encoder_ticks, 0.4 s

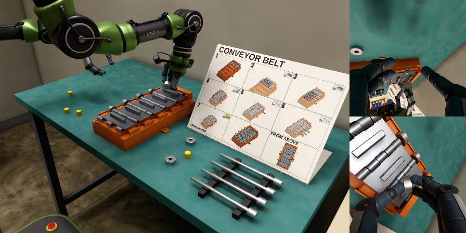R joints 14 15 79 -3 -107 -73, 545 -255 969, 15 56 -81, 52 65 55, 9, tips 0 -13 144, 12 13 146, -12 13 146. L joints -26 -17 106 -26 -24 -117, 474 13 985, 39 -47 -79, 92 20 33, 45, tips 0 32 145, 12 -30 147, -12 -31 146. Torso joints 812. Base. Camera -155 -908 1379, 65 58 -50, 66 -75 0
2202,2221,2949,2019,836,1214,9,0,-13,144,12,13,146,-12,13,146,1753,1853,3249,1748,1774,714,45,0,32,145,12,-30,147,-12,-31,146,812,0,0,2048

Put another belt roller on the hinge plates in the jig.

2165,2220,2940,1792,1019,922,0,0,-3,140,12,4,142,-12,5,143,1753,1853,3250,1748,1774,714,46,0,32,145,12,-31,147,-12,-31,146,813,0,0,2048
